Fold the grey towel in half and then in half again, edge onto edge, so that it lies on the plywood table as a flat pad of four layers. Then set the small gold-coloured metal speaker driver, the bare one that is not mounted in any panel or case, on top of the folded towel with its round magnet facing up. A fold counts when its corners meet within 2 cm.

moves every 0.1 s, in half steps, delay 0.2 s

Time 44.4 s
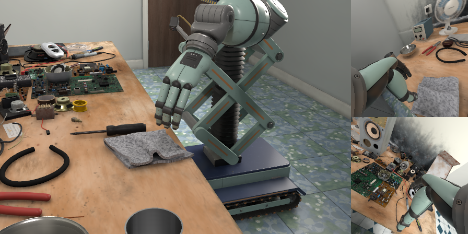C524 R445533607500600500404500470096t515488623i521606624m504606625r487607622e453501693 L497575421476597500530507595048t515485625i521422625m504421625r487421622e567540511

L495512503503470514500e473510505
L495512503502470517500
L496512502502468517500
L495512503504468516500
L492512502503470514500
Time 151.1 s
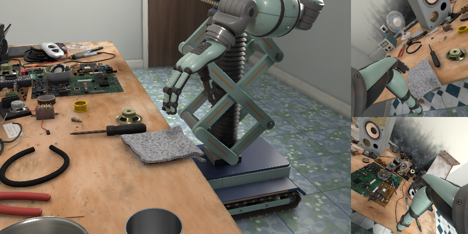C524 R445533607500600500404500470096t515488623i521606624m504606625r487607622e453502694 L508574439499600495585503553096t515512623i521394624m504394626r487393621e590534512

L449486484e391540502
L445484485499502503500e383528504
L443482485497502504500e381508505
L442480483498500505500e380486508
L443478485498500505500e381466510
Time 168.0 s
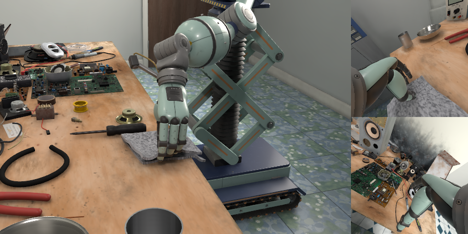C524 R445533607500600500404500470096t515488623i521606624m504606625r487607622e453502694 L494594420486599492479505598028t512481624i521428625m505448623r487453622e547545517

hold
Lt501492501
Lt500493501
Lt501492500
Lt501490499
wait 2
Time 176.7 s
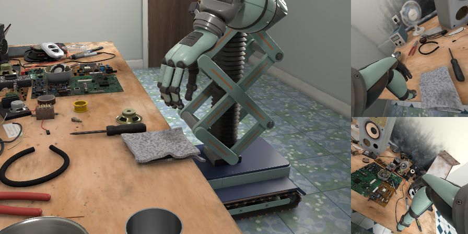C524 R445533607500600500404500470096t515488623i521606624m504606625r487607622e453501694 L503567425499600500574501568034t515478624i521429625m504428625r487429622e566534510

L505500504500500500500
hold
hold
L506510512496504506500t500503500i500498500m500498500r500497500
L508518520493508513500t500506500i500495500m500495500r500494500
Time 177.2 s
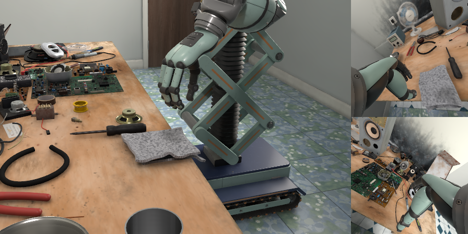C524 R445533607500600500404500470096t515488623i521606624m504606625r487607622e453501694 L504567425500600500576500565034t515478624i521429625m504428625r487429622e565533510

L513524525490510516500i500495500
L511524526490512521500e533550517
L510528528490514523500e524558521
L511534530488516524500e523562527
L513532529486518525500
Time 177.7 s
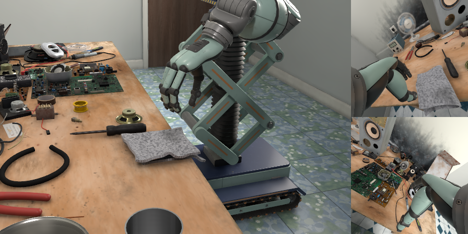C524 R445533607500600500404500470096t515488623i521606624m504606625r487607622e453501694 L504570428491599494579511560044t515483624i521424625m504424625r487423622e577542512

L512534532486518525500
L512534532486518525500
L511534530487518527500
L509536531487518527500
L509538531486518525500
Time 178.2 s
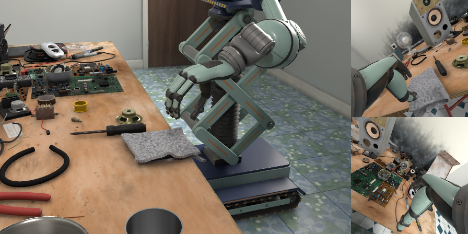C524 R445533607500600500404500470096t515488623i521606624m504606625r487607622e453501694 L506579435466593485582537544045t515483624i521423625m504423625r487423622e586559521

L508544529487518523500
L507550526490514521500
L501552520492510515500
L499548512
L499538507499502503500
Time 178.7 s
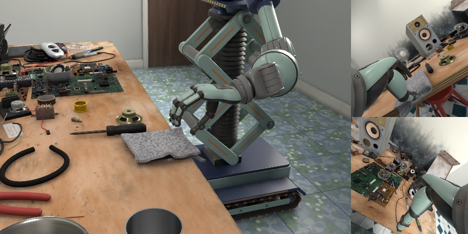C524 R445533607500600500404500470096t515488623i521606624m504606625r487607622e453501694 L507591443441579482575562524045t515483624i521423625m504423625r487423622e584572531

L500528504
L502518504
hold
L501502502
hold
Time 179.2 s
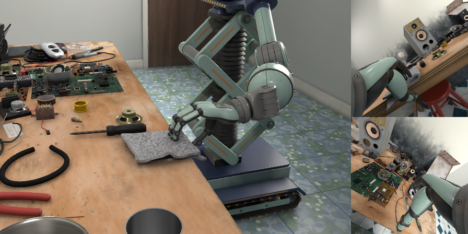C524 R445533607500600500404500470096t515488623i521606624m504606625r487607622e453501694 L506600445438576482573565521045t515483624i521423625m504423625r487423622e580575533

L501502502
Lm500500501
Lt500496500i500503500m500503500r500504500
L501500502t500494500i500505500m500505500r500506500
L501498502t500495500r500506500
Lt500496500i500505500m500505500r500506499
L504498503t500497500i500505500m500505500r500506499
L504496503t500497500i500505500m500505500r501506500
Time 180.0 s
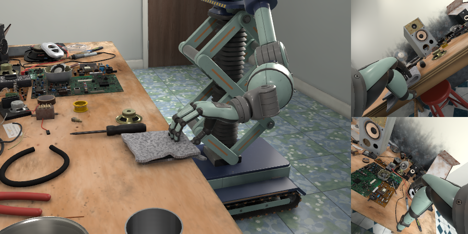C524 R445533607500600500404500470096t515488623i521606624m504606625r487607622e453501694 L506600445437576482573565521038t515478624i521425625m504426625r487428622e580575533

Lt500497500i500506500m500506500r501505500
L503498501t500496500i500506500m500506500r500505500
L503496501i500507499m500506499r500506500
Lt500496500i500507499m500507499r500506500
Lt500496500i500507499m500506499r500506500
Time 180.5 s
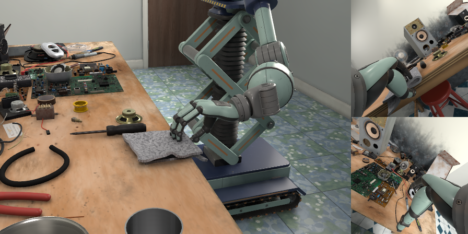C524 R445533607500600500404500470096t515488623i521606624m504606625r487607622e453501694 L506599445437576482573565521027t515473624i521431626m504431626r487435622e580575533

L504500503t500496500i500505500m500506500r500507499
L504500503t500496500i500505500m500506500r500507499
Lt500496500i500506500m500506500r500507499
Lt500496500i500507499m501507499r500506499
Lt500496500i500508499m501508499r501507499
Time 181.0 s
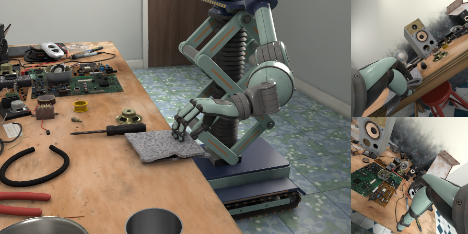C524 R445533607500600500404500470096t515488623i521606624m504606625r487607622e453501694 L506598445437576481573565520015t515468624i521437626m503438626r487443622e580575533

Lt500495500i500508499m500508499r501507499
Lt500494500i500506500m500502499r501507499
L504506503t500493499i500502499r500502499
Lt500494498i500507498m500506498r500503498
Lt500488496i499511496m500509497r501504498
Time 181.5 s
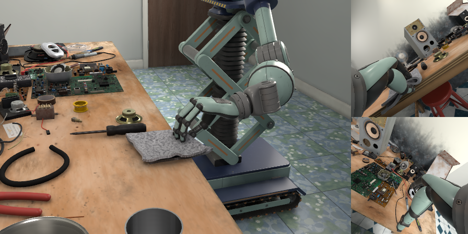C524 R445533607500600500404500470096t515488623i521606624m504606625r487607622e453501694 L506597445437576481573565520009t515465626i521441627m504441627r487448623e580575533

Lt501483493i499515495m501511496
Lt502481493i499515495r501504498
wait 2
L501502502504500494500
L497490499506500486500r500502499
L492474497507500478500
L487458497509500473500
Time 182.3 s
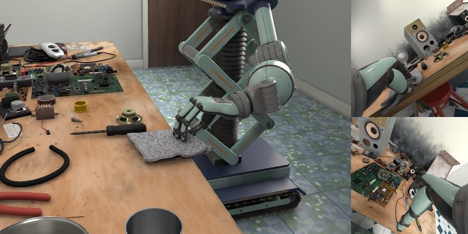C524 R445533607500600500404500470096t515488623i521606624m504606625r487607622e453501694 L506597445438577482574564521005t516463625i522442627m504443627r488450621e581574533

L484450495509500470500
L480452492511500469500
L475458490509500470500t501481493
L473466491509500470500
L476472492509500473500
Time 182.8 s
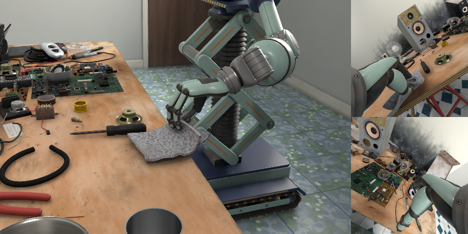C524 R445533607500600500404500470096t515488623i521606624m504606625r487607622e453501694 L503589444457589488586545524005t516463625i522443626m504444626r488451621e583563524

L481478494505500479500
L492486497503500487500
L500492500
Lm500507497
hold
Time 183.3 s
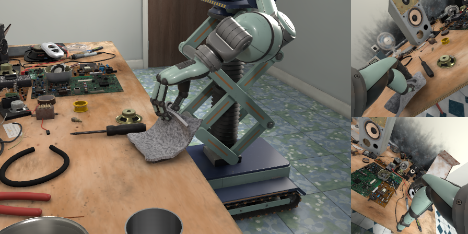C524 R445533607500600500404500470096t515488623i521606624m504606625r487607622e453501694 L496582441481598495594520526005t516464625i522444626m505445626r488451621e575550515

L503500505
hold
hold
hold
hold
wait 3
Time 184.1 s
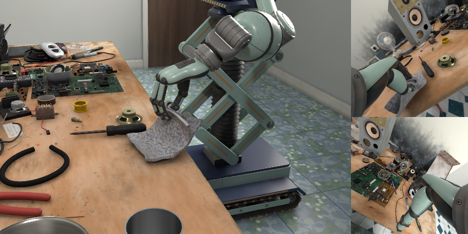C524 R445533607500600500404500470096t515488623i521606624m504606625r487607622e453501694 L496581441481598495594520526005t516464625i522444626m504445626r488451621e575550515

hold
hold
hold
hold
hold
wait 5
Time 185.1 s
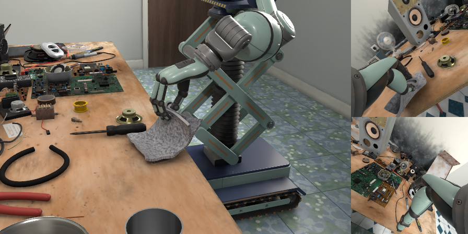C524 R445533607500600500404500470096t515488623i521606624m504606625r487607622e453501694 L496581441481598495594520526005t516464625i522444626m504445626r488451621e575550515

hold
hold
hold
hold
hold
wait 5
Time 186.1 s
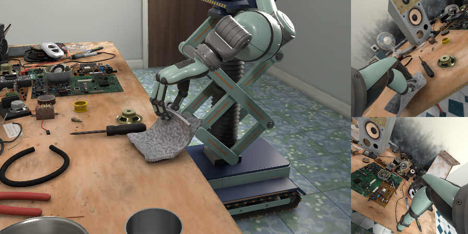C524 R445533607500600500404500470096t515488623i521606624m504606625r487607622e453501694 L496581441481598495594520526005t516464625i522444626m504445626r488451621e575550515

hold
hold
hold
hold
hold
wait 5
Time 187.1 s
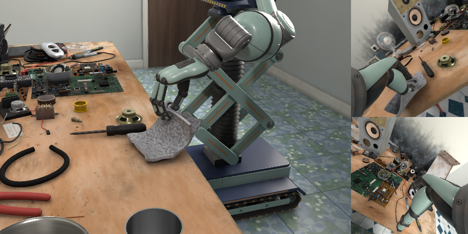C524 R445533607500600500404500470096t515488623i521606624m504606625r487607622e453501694 L496581441481598495594520526005t516464625i522444626m504445626r488451621e575550515

hold
hold
hold
hold
hold
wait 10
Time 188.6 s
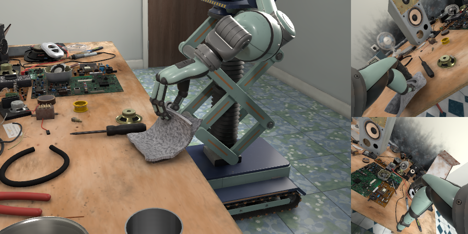C524 R445533607500600500404500470096t515488623i521606624m504606625r487607622e453501694 L496581441481598495594520526005t516464625i522444626m504445626r488451621e575550515

L491500500503498492500
L479500495505498484500
L472502490505496479500i498512495
L468510490505496479500
L473516496505494484500
L481522498502490490500
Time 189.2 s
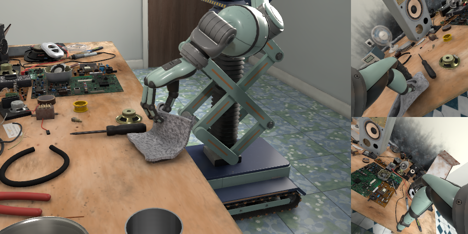C524 R445533607500600500404500470096t515488623i521606624m504606625r487607622e453501694 L492582439491600498595510528004t516465625i521445626m504445626r488451620e565545513

L489524501502490495500
L493520504501492497500
L496510506499496498500
hold
hold
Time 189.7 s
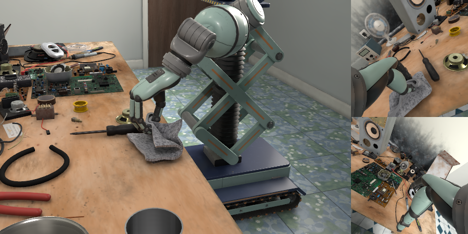C524 R445533607500600500404500470096t515488623i521606624m504606625r487607622e453501694 L486588437500600501594500535004t515465625i520445626m504446625r488451620e552539514

hold
hold
hold
hold
hold
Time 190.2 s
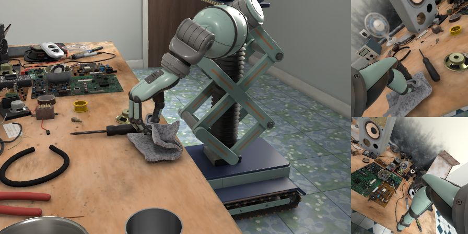C524 R445533607500600500404500470096t515488623i521606624m504606625r487607622e453501694 L486589437500600500593499536004t515465625i520445626m504446625r488451620e551539514

hold
hold
hold
hold
hold
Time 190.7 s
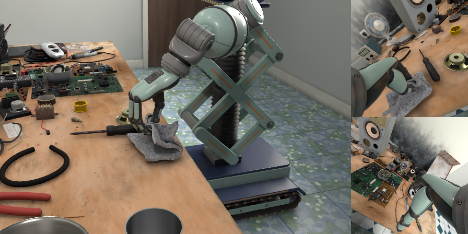C524 R445533607500600500404500470096t515488623i521606624m504606625r487607622e453501694 L486589437500600500593499536004t515465625i520445626m504446625r488451620e551539514

L505500511
L506502512
L506502512499502498500
L504502512497504499500
L504502512497504499500
L505502511
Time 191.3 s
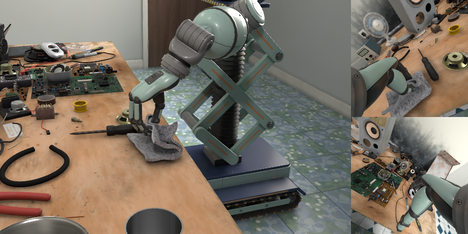C524 R445533607500600500404500470096t515488623i521606624m504606625r487607622e453501694 L486589437501600500594499534004t515465625i520445626m504446625r488451620e552540514

hold
L505500509500500500500
L505498509
hold
hold
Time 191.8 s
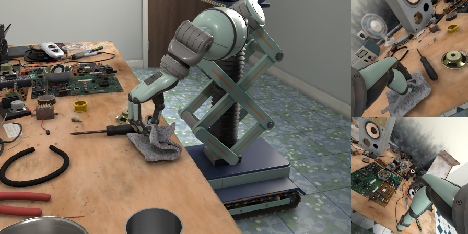C524 R445533607500600500404500470096t515488623i521606624m504606625r487607622e453501694 L486590438502600499594499533004t515465625i520445626m504446625r488451620e552541514

Lr500496500
hold
hold
Lr501496500
hold
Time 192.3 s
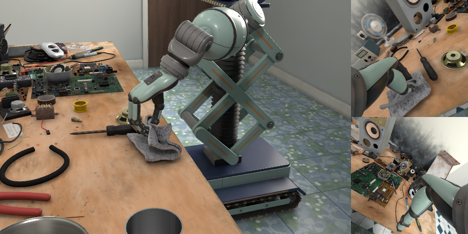C524 R445533607500600500404500470096t515488623i521606624m504606625r487607622e453501694 L486590438502600499594499533004t515465625i520445626m504446625r488448620e552541514

Lr501496500
Lr500497500
Lr500496500
Lr500496500
Lr500496500
